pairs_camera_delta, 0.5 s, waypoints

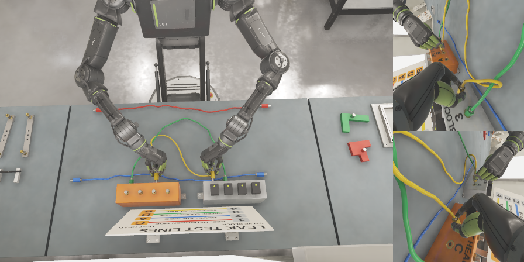R -156 168 1101, -4 90 43, 100 1 8, 4, tips 16 33 124, 16 59 125, 7 45 62, -10 43 55, -22 42 51. L 62 163 1102, 10 91 39, 99 -8 -6, 5, tips 16 -32 124, 16 -59 125, 7 -45 63, -10 -43 56, -22 -42 51. Base. Camera 1140, -1 -39 -92

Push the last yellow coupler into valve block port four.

R: position x=+1 y=+6 z=+6 rotation rx=+1.6 ry=-0.1 rz=-0.4 grip=-4 thumb thumb_x=+1 thumb_y=+13 thumb_z=-4 index index_x=+1 index_y=-11 index_z=-3 middle middle_x=+0 middle_y=+0 middle_z=+0 ring ring_x=+0 ring_y=+0 ring_z=+0 little little_x=+0 little_y=+0 little_z=+0 | L: position x=+0 y=+6 z=+5 rotation rx=+0.4 ry=-0.2 rz=-0.9 grip=-5 thumb thumb_x=+2 thumb_y=-13 thumb_z=-4 index index_x=+2 index_y=+11 index_z=-3 middle middle_x=+0 middle_y=+0 middle_z=+0 ring ring_x=+0 ring_y=+0 ring_z=+0 little little_x=+1 little_y=+1 little_z=+1 | base forward=+0 left=+0 turn_left=+0.0
